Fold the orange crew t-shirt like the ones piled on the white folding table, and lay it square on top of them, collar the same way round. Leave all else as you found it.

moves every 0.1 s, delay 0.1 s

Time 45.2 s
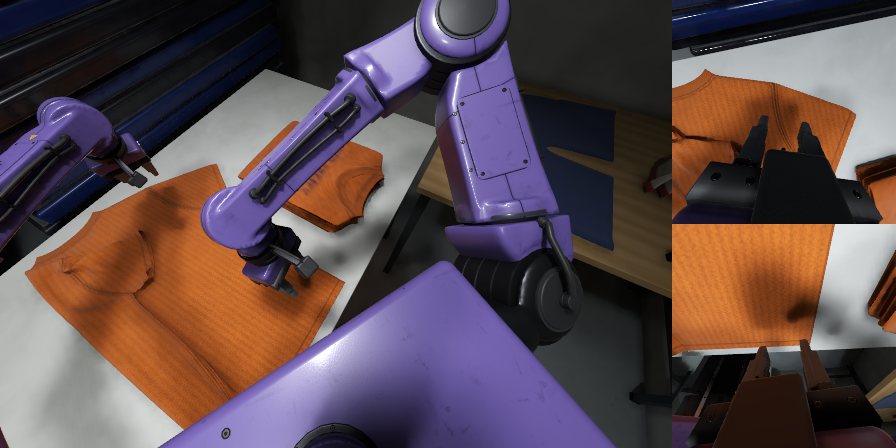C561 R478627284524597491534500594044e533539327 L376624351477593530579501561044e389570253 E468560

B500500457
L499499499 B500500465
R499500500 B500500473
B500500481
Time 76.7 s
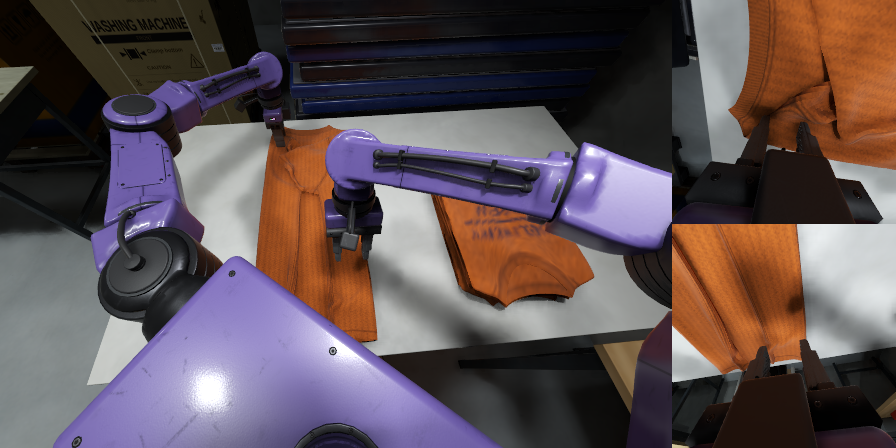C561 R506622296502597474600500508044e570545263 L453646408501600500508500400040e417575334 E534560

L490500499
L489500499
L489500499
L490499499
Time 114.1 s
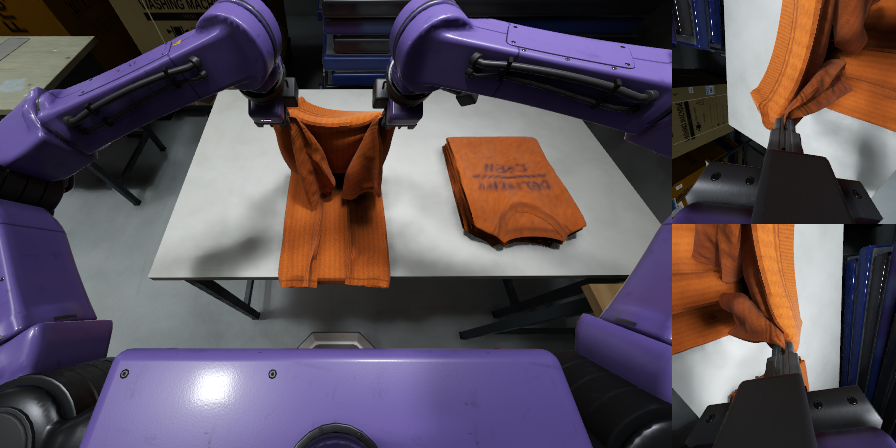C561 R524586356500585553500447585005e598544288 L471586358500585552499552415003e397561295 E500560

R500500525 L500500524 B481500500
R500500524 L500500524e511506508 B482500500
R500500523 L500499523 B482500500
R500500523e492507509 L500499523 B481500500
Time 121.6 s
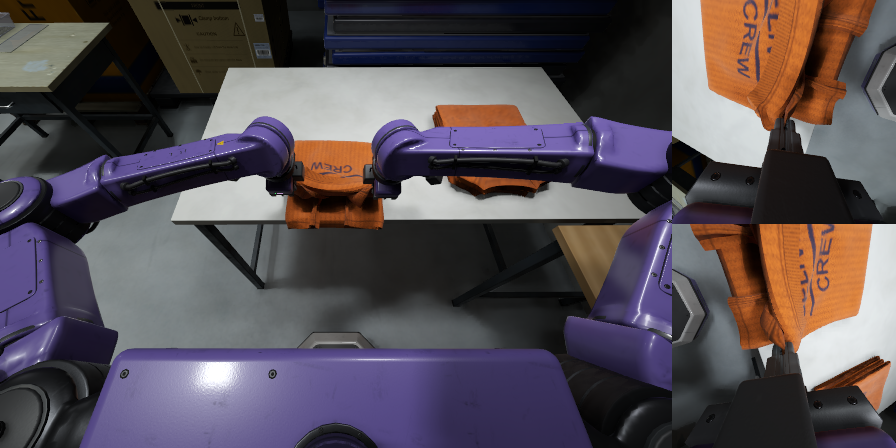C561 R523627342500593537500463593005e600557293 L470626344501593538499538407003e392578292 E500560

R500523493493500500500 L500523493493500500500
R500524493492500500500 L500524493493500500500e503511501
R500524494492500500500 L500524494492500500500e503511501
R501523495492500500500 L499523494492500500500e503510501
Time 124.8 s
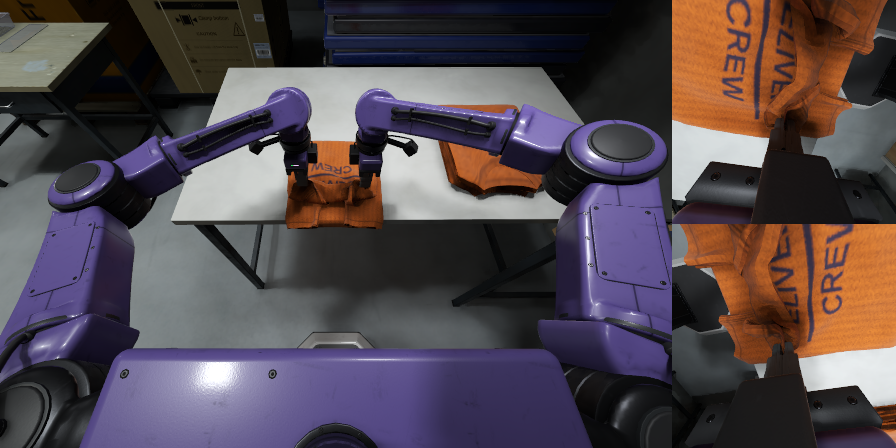C561 R517636354500600500500500600004e581565303 L476636356500600501499501400003e411581303 E500560

R498514509 L502514508
hold
hold
R500501500
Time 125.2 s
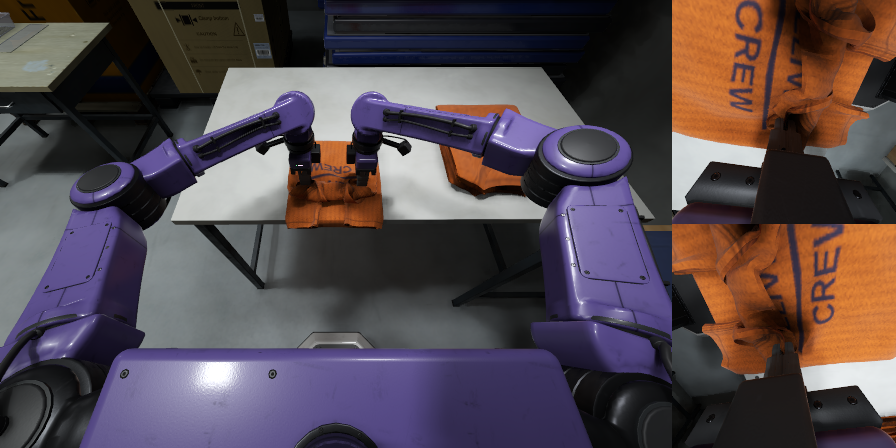C561 R516641359500600499500501600005e577568305 L477640359500600500499500400004e414583304 E500560

hold
hold
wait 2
R501497499501500500490 L499496499501500500490
R502493498502500500500 L498493498502500500500
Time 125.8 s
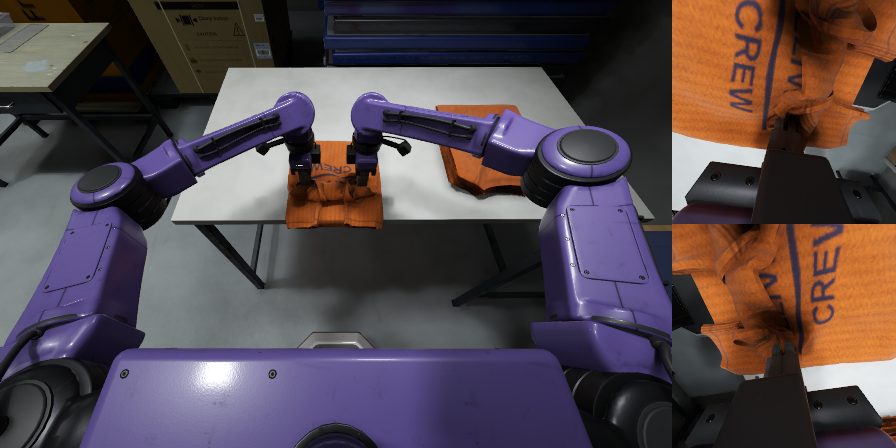C561 R516641359500600500500500600005e578568305 L477640360500600501499501400003e414583304 E500560

R506488495505500500500 L495487495505500500500
R510484492507500500500 L491484492507500500500
R514482488510500500500e529487488 L488482487509500500500e473495489
R516483483511500500500 L486483483511499500500
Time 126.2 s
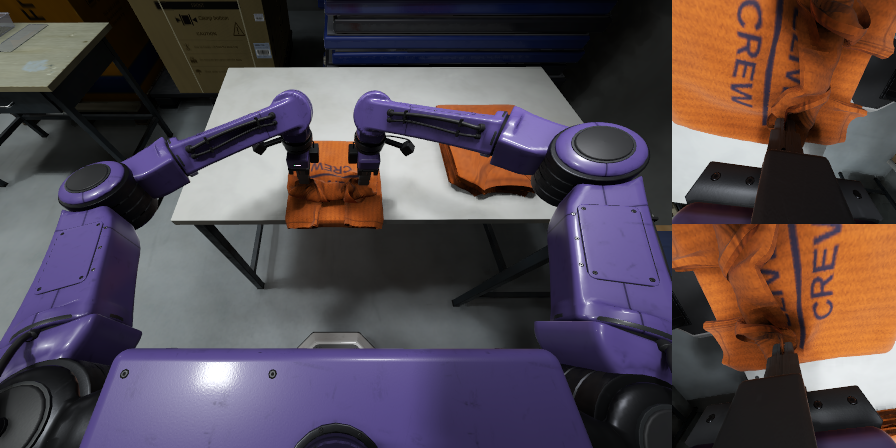C561 R518637357500600505500495600004e583564303 L475637358500600506499506400003e408581302 E500560

R516488478512500500500 L486488479512500500500
R515494474512500500500 L487494476512500500500
R511501472510500500500 L490502475510500500500
R508507472508500500500 L492508474508500500500
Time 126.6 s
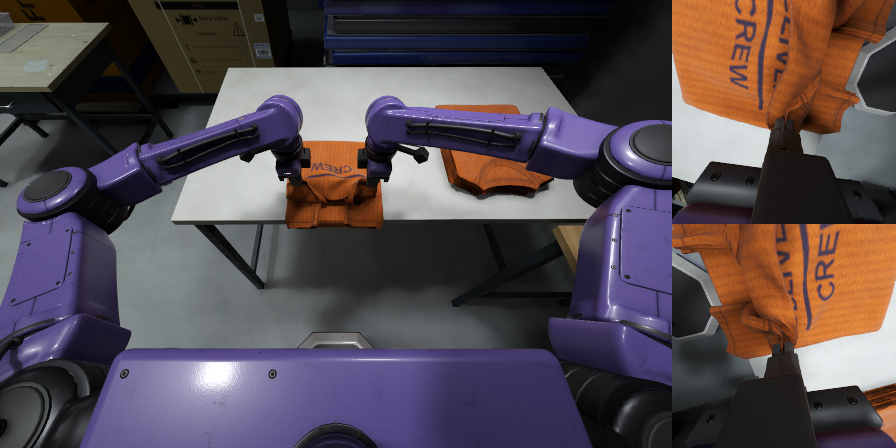C561 R523634350500598518501482598004e594560297 L471633351500598519500519402003e398580297 E500560

R505513473e514502492 L495513476
R502516475e510505495 L497516477
R501518478499500500500e506508498 L499519480499500500500
R500519481496500500500e503509500 L500520483496500500500e498510497
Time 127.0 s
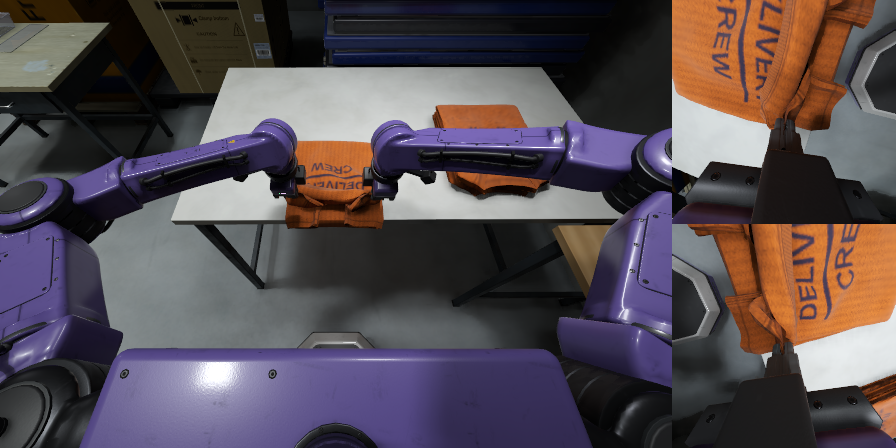C561 R524636343500597524501476597004e598561295 L470636345500597525499525403003e394581294 E500560

R500519485494500500500 L500519487494500500500e499510498
R500517489494500500500 L500516490494500500500
R500513493 L500513493
R500509495 L500509496
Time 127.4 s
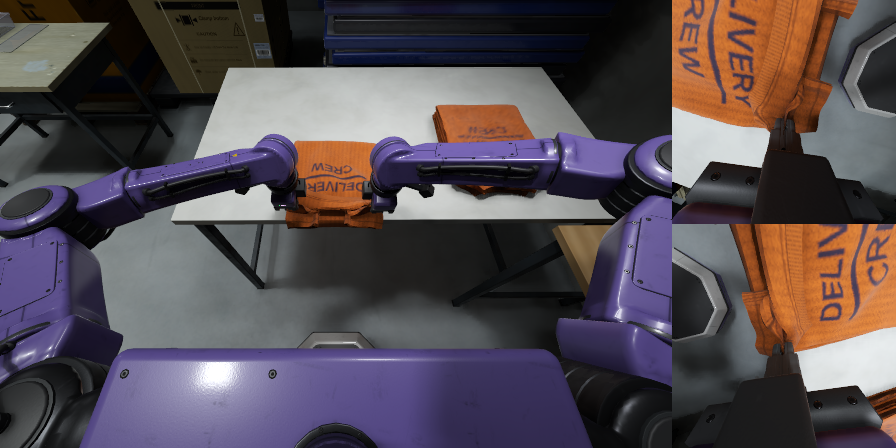C561 R524642338500598519501481598004e598563296 L469642340500598520500520402003e393584293 E500560

L500505498499500500500
hold
hold
hold
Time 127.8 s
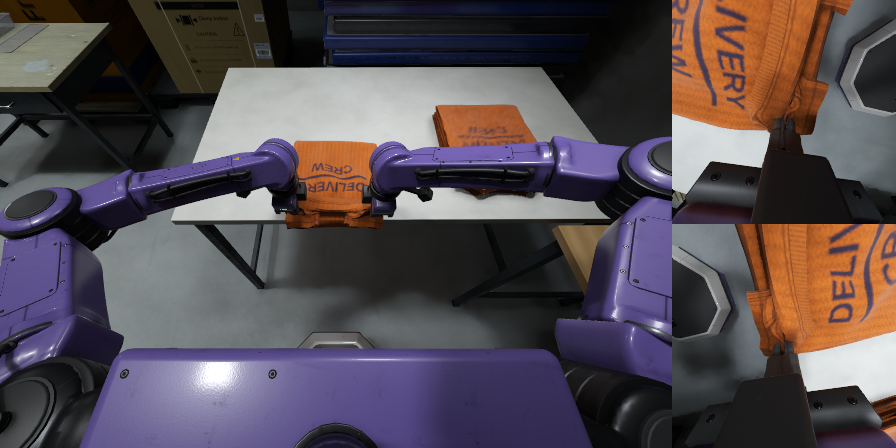C561 R524645336500598517501483598004e598564296 L470644339501598518499518402003e394585293 E500560

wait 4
R500500500500500500514 L500501500500500500514
R500500499500500500510 L500500499500500500511
R500499497499500500517 L500500497499500500515
R500498495498500500500 L500498495498500500500
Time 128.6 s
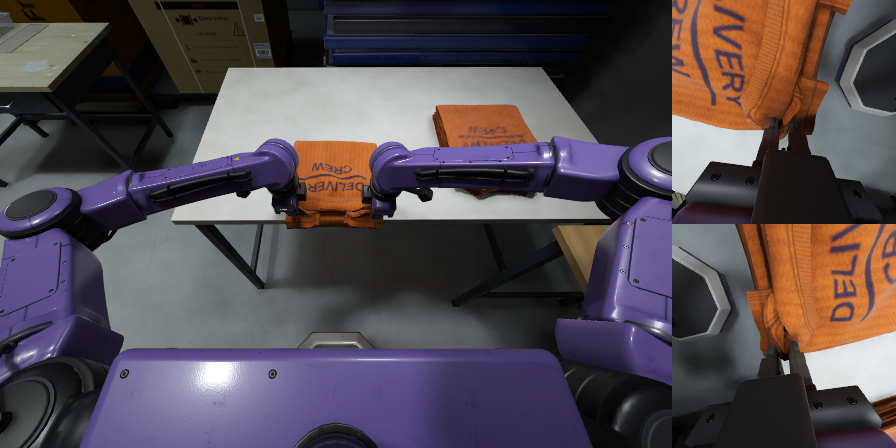C561 R524645336500598517501483598015e598564296 L469644339501598518499518402017e394585293 E500560

R500497492496500500517 L500497492496500500519
R500497491495500500500 L500497490495500500500
R500497490494500500510 L500496489494500500509
R500496491493500500500 L500496490494500500500
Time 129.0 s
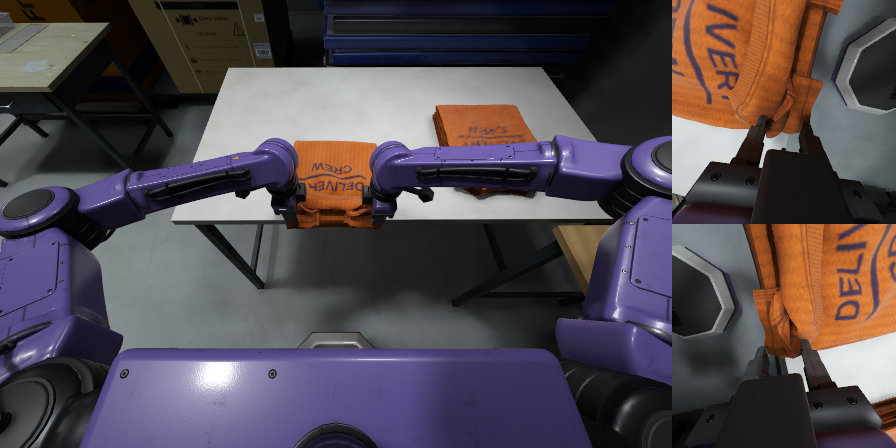C561 R524644334500599514501486599047e598564296 L469644337501599515499515401047e393584293 E500560

R500495492493500500500 L500495492493500500500
R500493493493500500500 L500494493493500501500
R500491494494500500500 L500492493493500500500
R500487494494500500500 L500488493494500500500e502495502
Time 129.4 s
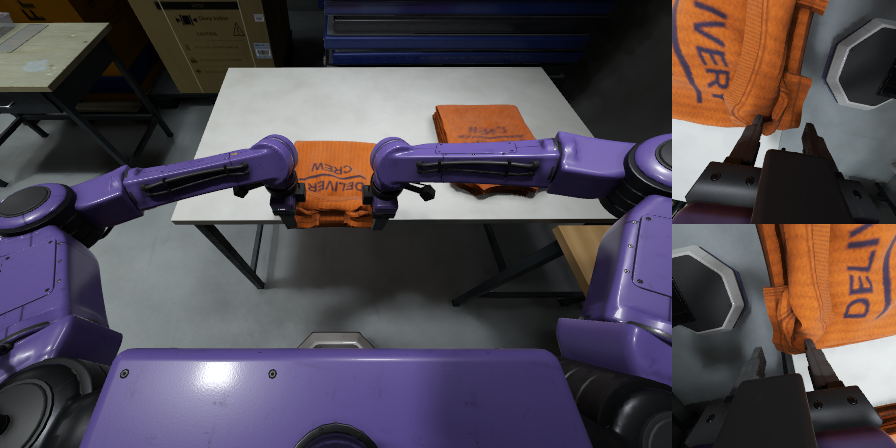C561 R524642332500600507501493600057e598563296 L469642334501600508499508400056e394582293 E500560

R500484494494500500500 L500484494494500500500e502494502
R500480495 L500480495e502493502
R500478496 L501477497
R500478499 L501477499
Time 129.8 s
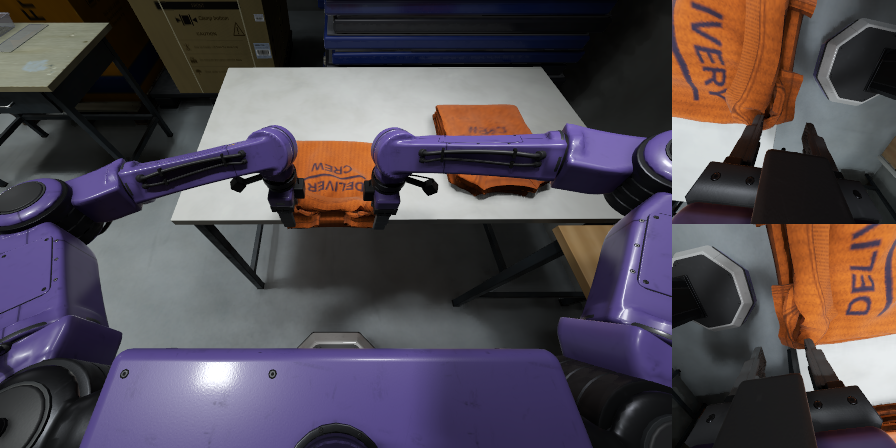C561 R524637330500600500501500600057e598560295 L469637332500600501500501400056e394580294 E500560

R500480501e500493498 L500479501
R500486501 L500486501
hold
hold
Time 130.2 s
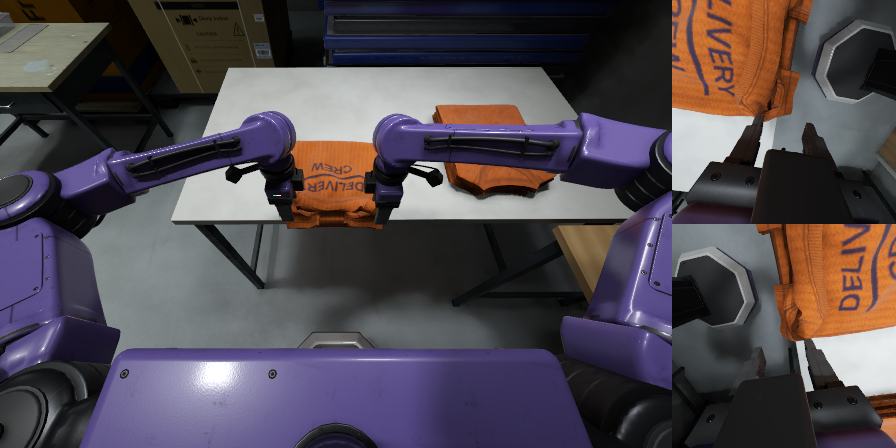C561 R524631330500600500501500600057e598558294 L469631332500600501499501400056e394577294 E500560

hold
hold
R499498506500500500486 L501498506500500500486
R497497513500500500467 L502496514500500500467
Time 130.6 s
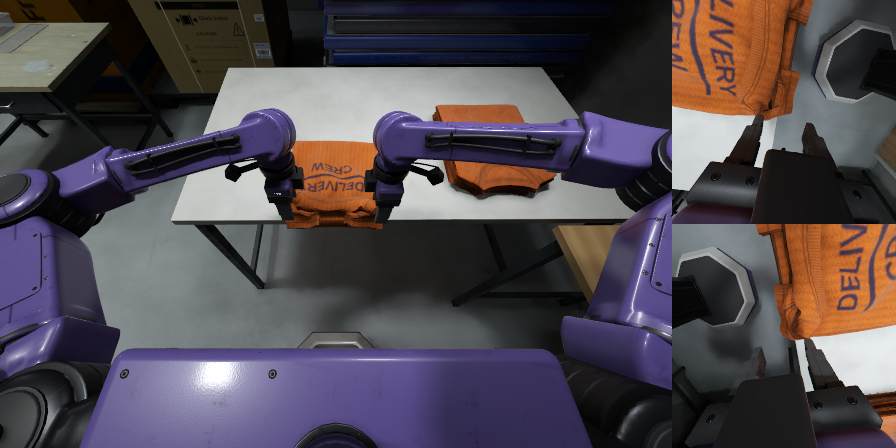C561 R524631330500600500501500600043e598558294 L470630332500600501499501400054e394577294 E500560

R494497523 L505496524
R491499531500500500485 L507498532500500500485e519501512
R489502538 L510501539e524506514
R488505541500500500500e473509516 L511505543
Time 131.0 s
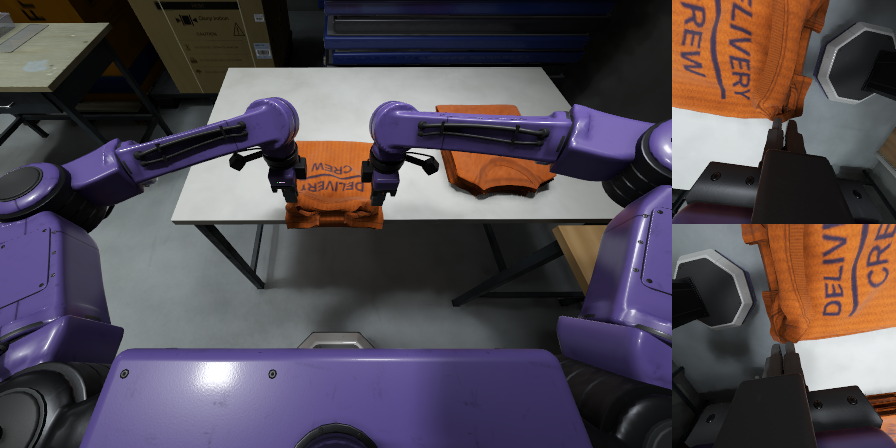C561 R522630338500600500501500600007e593558297 L472630341500600500499500400008e399577298 E500560

R487509541e472513516 L511509544
R488514539e473517515 L510514542
R490518534 L507519536
R493522528501500500503 L505522529501500500503
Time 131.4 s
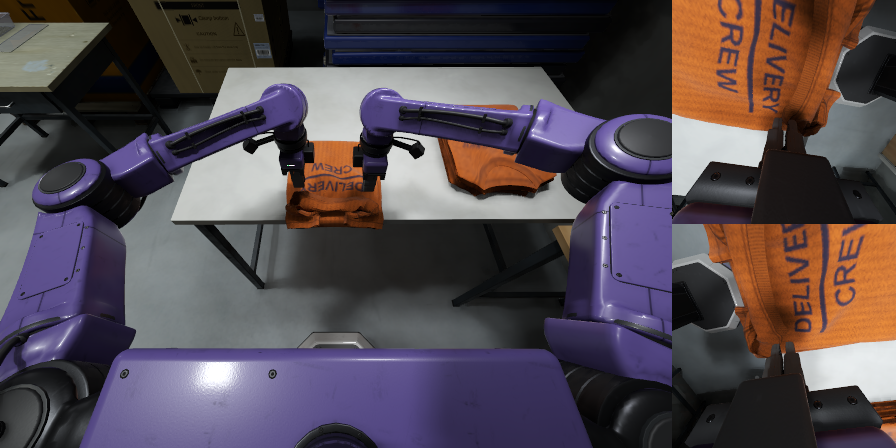C561 R518633349500600499501501600007e586561301 L474632353500600500499500400008e407579301 E500560

R496524518501500500503 L503524519501500500503
R498523511501500500496 L502524511501500500495
R500520505 L501521505
R500517501 L501518502
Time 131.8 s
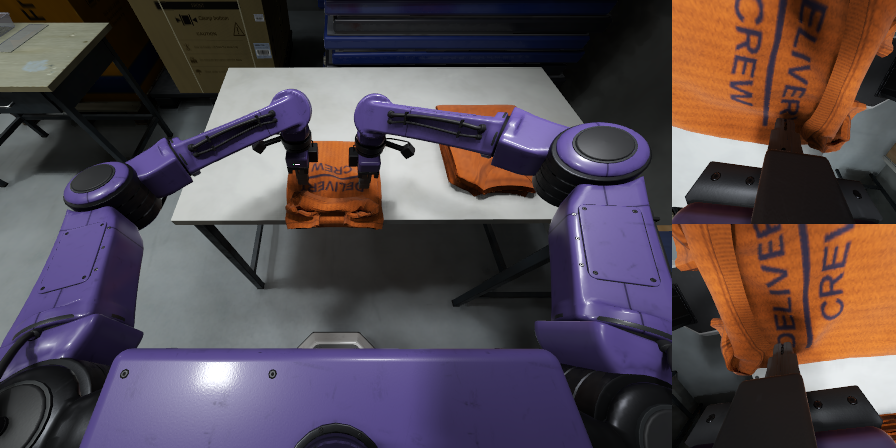C561 R517641356500600499501501600002e580567304 L476641359500600500499500400002e413583303 E500560

R500512498 L501512499
R500508495 L500508496
R500504492 L500504492
R500501488e507501498 L500501488
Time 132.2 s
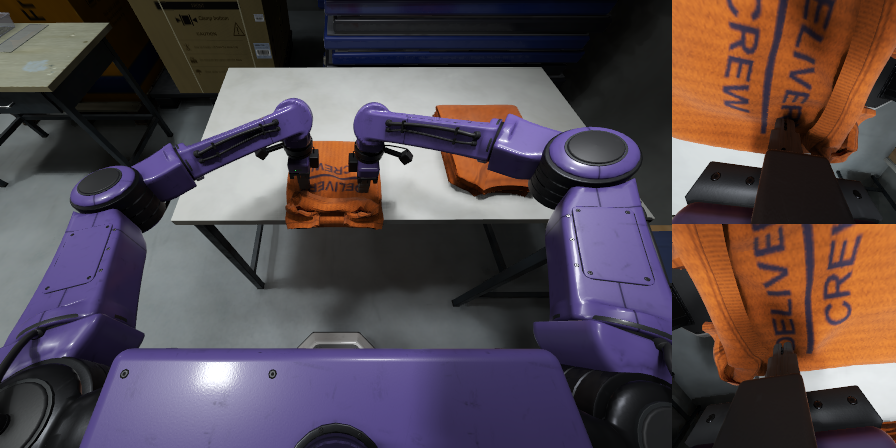C561 R517645355500600500501500600002e580568304 L476644358500600501499501400002e413584303 E500560

R500500485 L500500485
R500500484 L500499484
R500500483 L500500483e490501496
R499500483 L500501483e491503496
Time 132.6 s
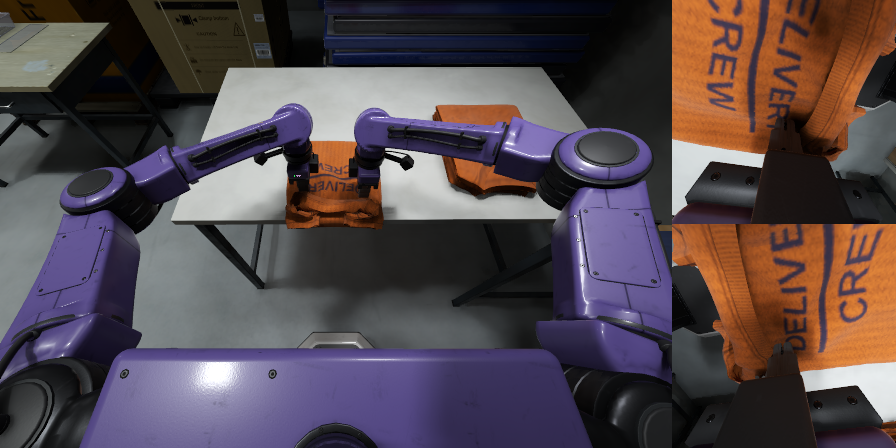C561 R517644350500600500501500600002e583567303 L476644354500600501499501400002e409584302 E500560

R500500482 L500501482
R500501482 L500501483
R500500483 L500500483
R500500484 L500500484
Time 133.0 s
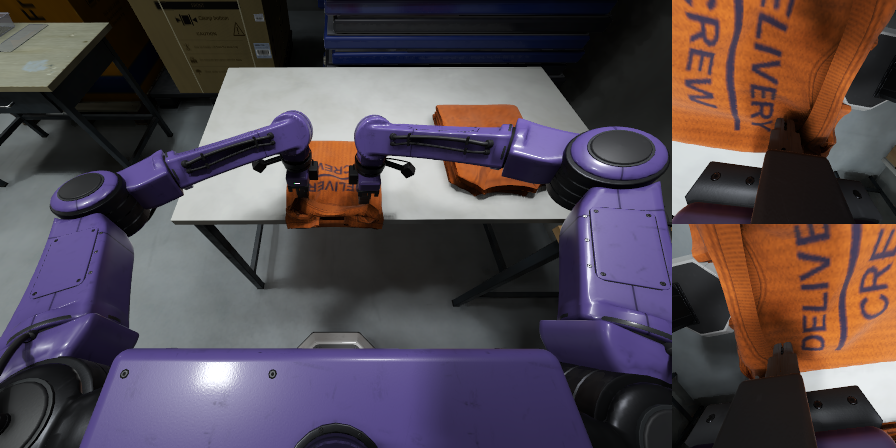C561 R517645345500600500501500600002e585566302 L476644349500600501499501400002e407585301 E500560

R500500486 L500500485
R500500488 L500500488
R500500492 L500500492
hold
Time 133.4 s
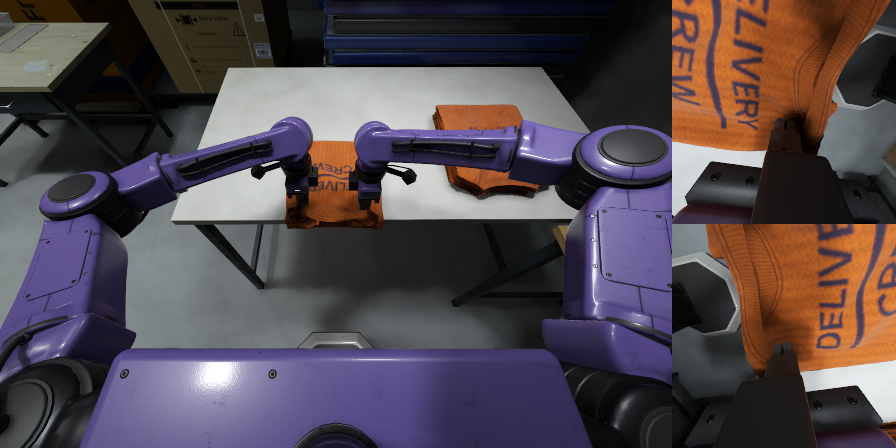C561 R517645340500600500501500600002e587565301 L476644344500600501499501400002e405584300 E500560

hold
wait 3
R500500497 L500500496
R500500494 L500500493
R500500489e505501498 L500501488e495503497
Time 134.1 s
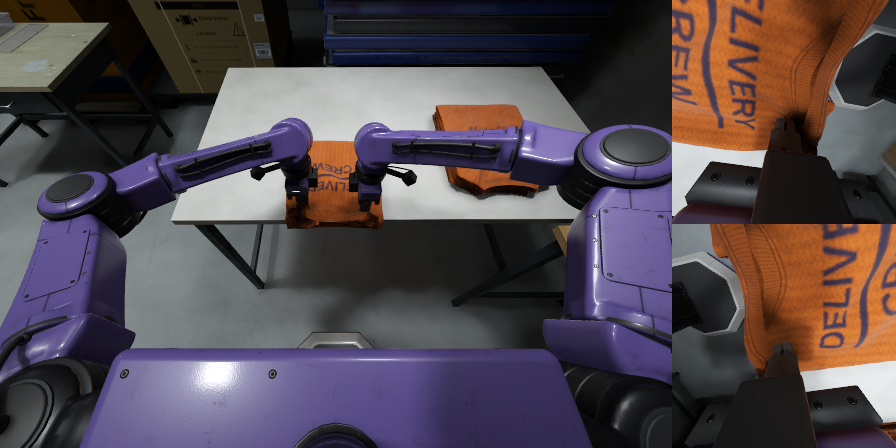C561 R517645340500600500501500600002e587565301 L476644344500600501499501400002e404584300 E500560

R500500486 L500501484
R500501483 L500501481
R500502481 L500501480
R500502479 L500502479
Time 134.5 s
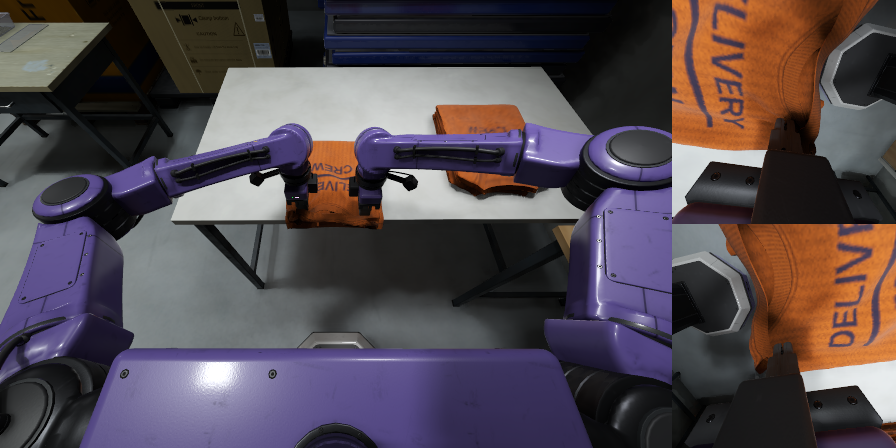C561 R517645335500600500501500600002e589564300 L476645339500600501499501400002e402584298 E500560

R499503479 L500503478
R499503479 L500503477e492502495
R500503479 L499503477e493504495
R500503479502500500500 L500503477501500500500
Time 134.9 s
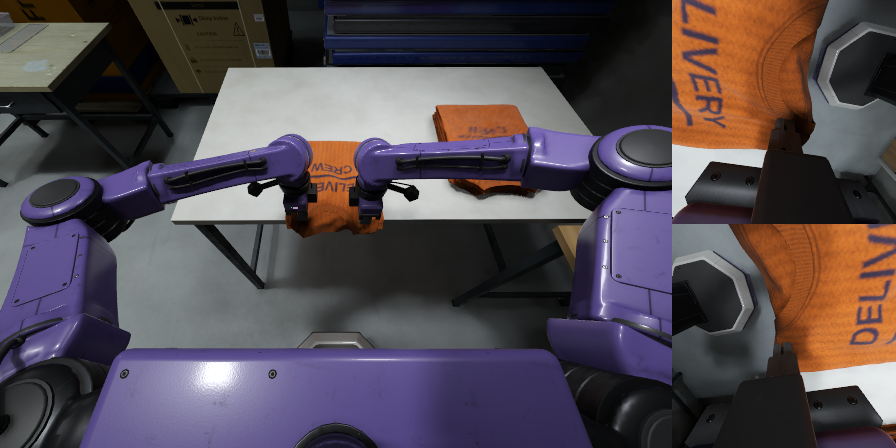C561 R517646329500600500501500600002e591563300 L476645332500600501500501400002e399584297 E500560

R500504479504500500500e508499496 L500504478504500500500
R500504480508500500500e508500496 L500504478508500500500
R501505480512500500500 L500505478512500500500
R501505480516500500500 L498505478516500500500
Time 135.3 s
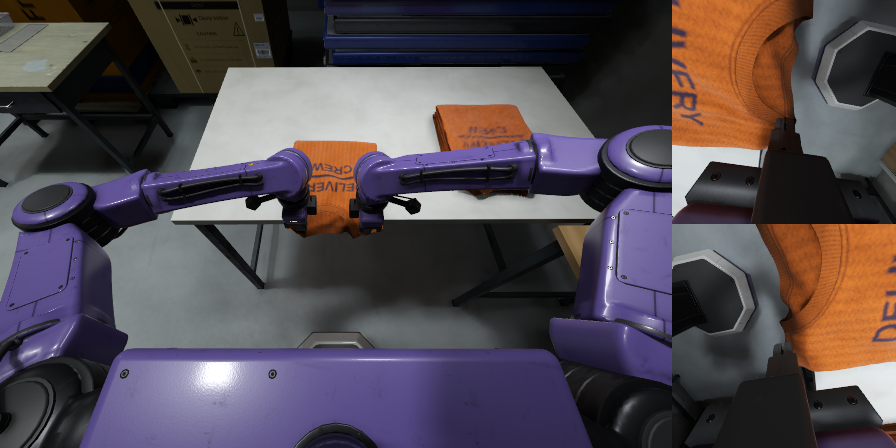C561 R517647323500600504501496600002e593563299 L476646326500600504499504400002e397585295 E500560

R502505480519500500500 L497505478519500500500
R504504481522500500500 L496504479522500500500
R506502481524500500506e500496499 L494503480524500500505e488508489
R509500482525500500500e499498500 L493501482525500500500e488510489
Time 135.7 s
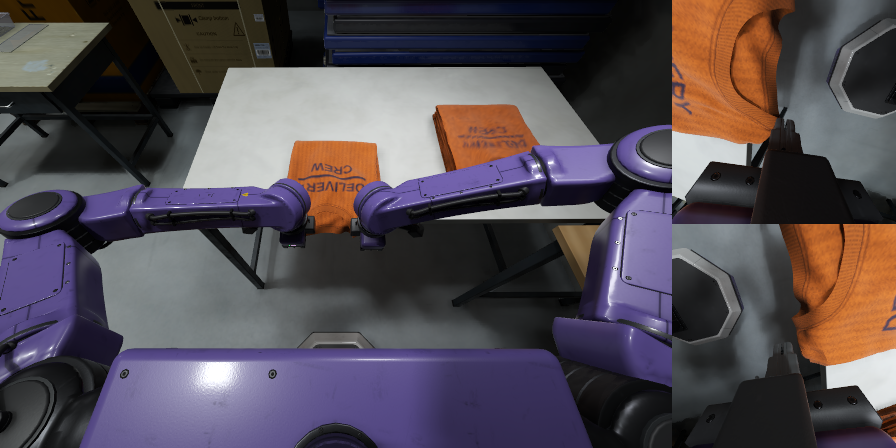C561 R517648317500597523501477597002e594561297 L475648319500597524500524403002e393586292 E500560

R510498484524500500500e497500502 L492499484524500499500e488512488
R507498489517500500500 L494498488517500499500
hold
hold
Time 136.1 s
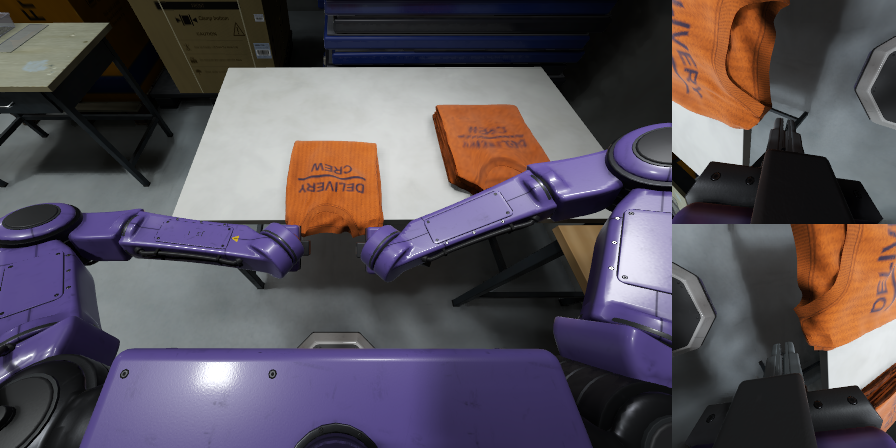C561 R520648312500588547501453588006e594561298 L472648313500588548500548412004e389589288 E500560

hold
hold
hold
hold
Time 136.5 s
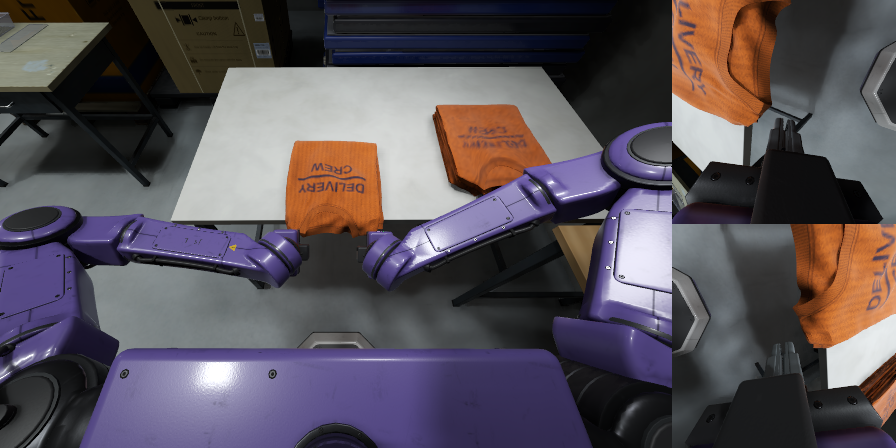C561 R520648311500587549501451587006e593561298 L472648313501587550500550413004e389589288 E500560

R501502500504500500509 L500502500504500500510
R502504499509500500528 L500504501509500500529
R503506499514500500500 L500507501514500500500
R503507500518500500518 L499507502518500500518
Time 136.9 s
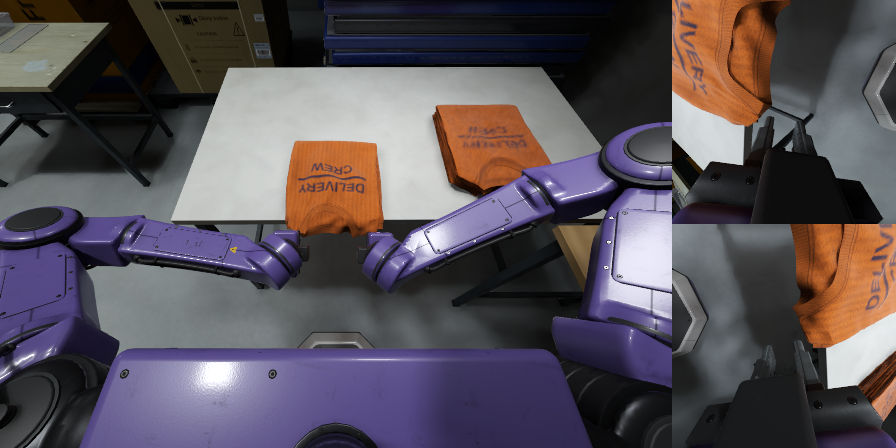C561 R521649311500585552501448585034e592561298 L472648313500585553500553415033e389590288 E500560

R502507502522500500500 L499507503522500500500
R502508504524500499514e476526514 L499507504524500500515
R502507508525500500500 L500507505525500500500
R502505511525500500508 L500506506525500500507
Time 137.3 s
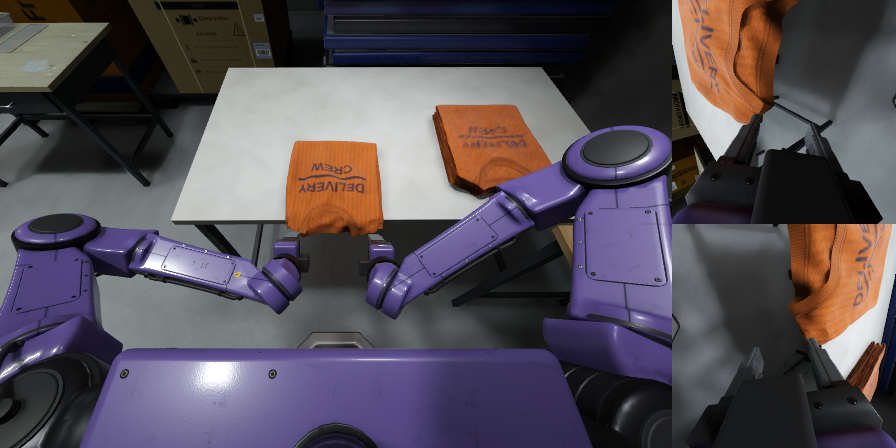C561 R522651312501570572501428570066e585569303 L472651314500569572500572431066e391596288 E500560

R503503513526499500500 L500503509526500500500
R502502514526499500500 L500501511526500500500e513513505
R502500515525500500500 L499500515525500500500e516505510
R502499518523500500500 L500499517523501500500e518499514
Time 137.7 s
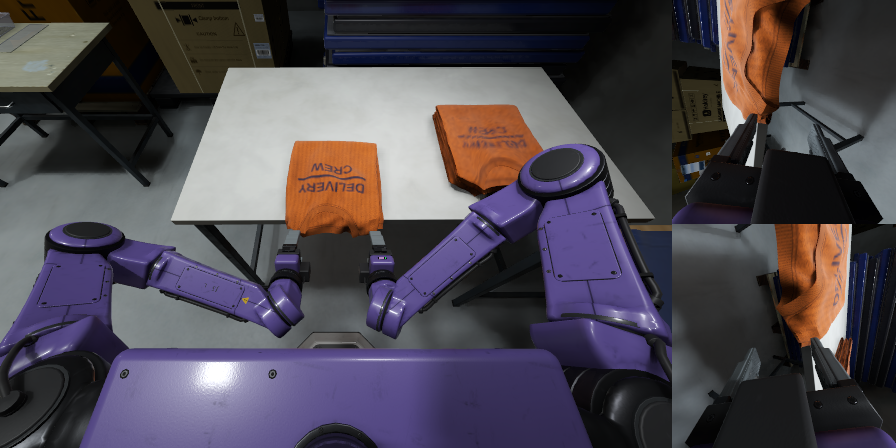C561 R523653316500550586500414550074e580576305 L472652316500549587500587451073e394600288 E500560

R502498520519500500500 L500498521519501500500e518493516
R501498522514500500505 L500498523514500500505e517488517
R500498522509500500500 L499499523508500500500e516482517
R500499521504500500497 L499499522504500500497e515479516
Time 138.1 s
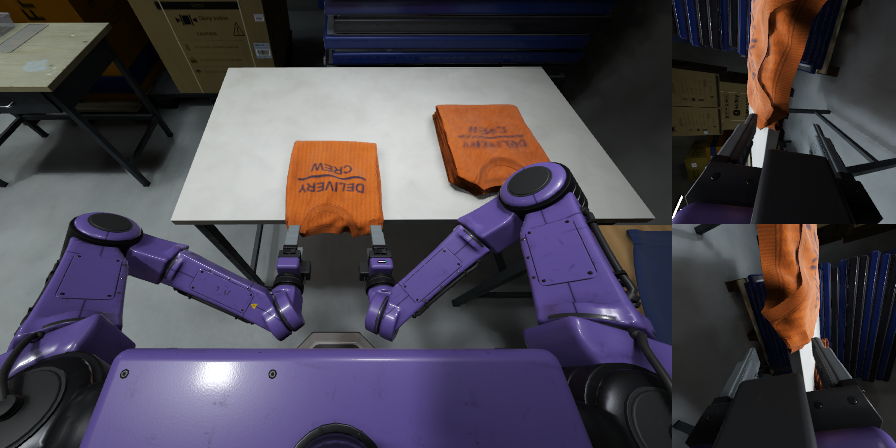C561 R523652323500528596501404528079e578584304 L472652323501527596500596473078e401598294 E500560

R500500518 L500499518501500500500e512479514
R500500515 L500499514e509482511
R500500509 L500499509
hold
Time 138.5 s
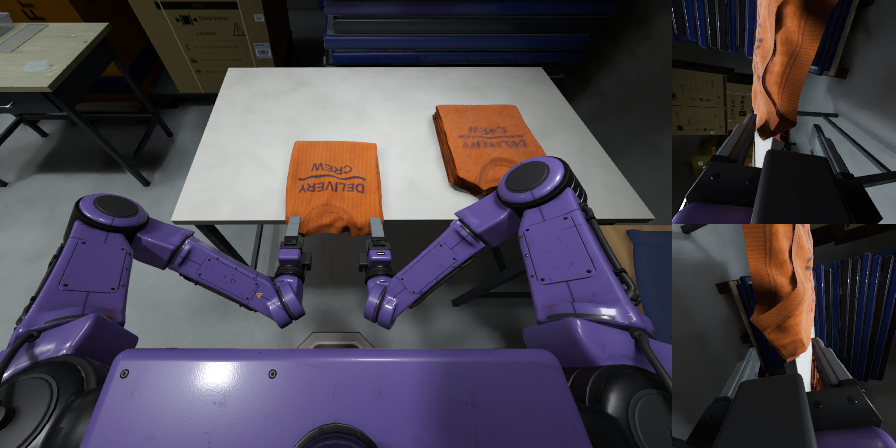C561 R523652328500526597500403526076e577581305 L472652328501525597500597475075e404593297 E500560

hold
hold
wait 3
R500500502 L500500502e503495503
R500500505 L500500505e506492505
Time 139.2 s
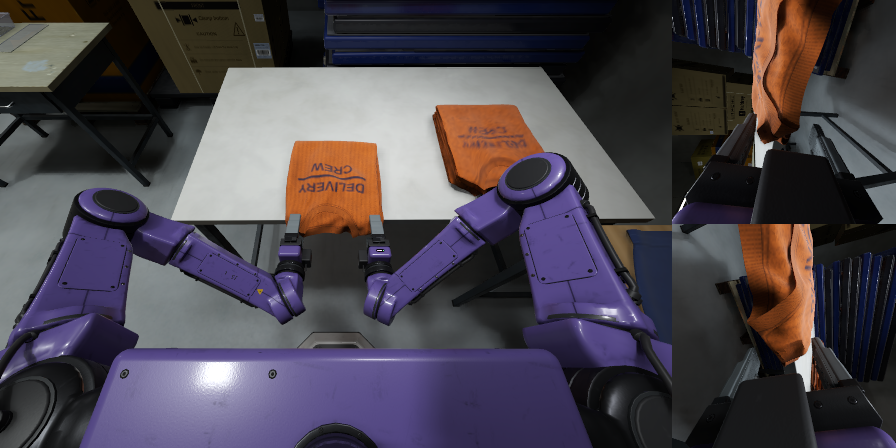C561 R523652329500526596500404526076e576580305 L472652330501526597500597474075e405591298 E500560

R500500509 L500500509e508488507
R500499511 L500500512e509487507
R500498512 L500499512e509485507
R500497511500500500494 L500497511500500500494e510484507
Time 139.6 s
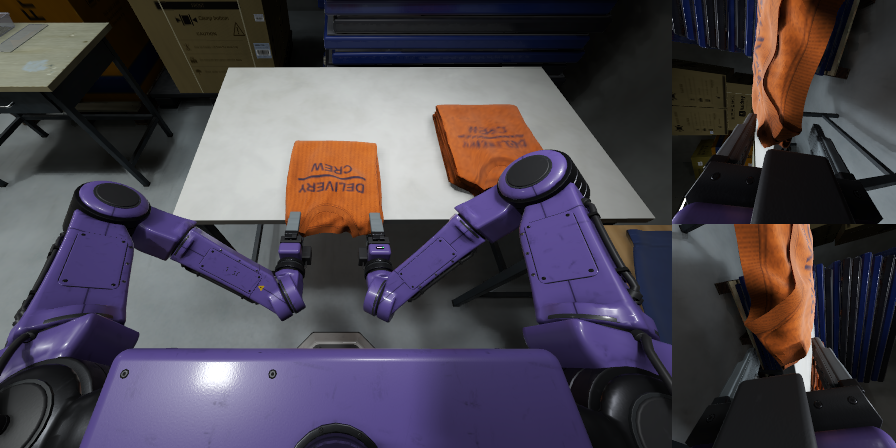C561 R523652332500526596500404526076e576578306 L472652332501525597500597475075e407587300 E500560

R500497508 L500496508e508485506
R500496504500500500493 L500495505500500500488e507487505
R500495501 L500495502
R500495500500500500494 L500495500500500500494
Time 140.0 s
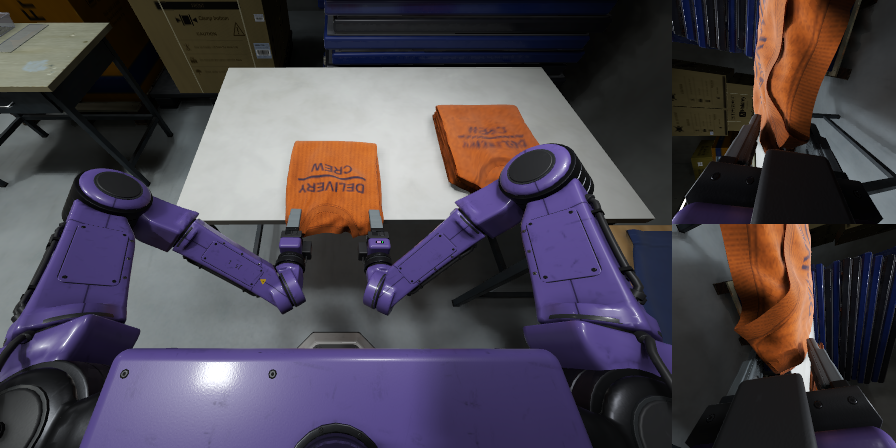C561 R523651334500526596501404526063e575576306 L472651335501525597500597475063e409584302 E500560

R500495499 L500496499
R500495499500500500495 L500496498500500500495
R500495498 L500496497
R500495497500500500495 L500496496500500500492
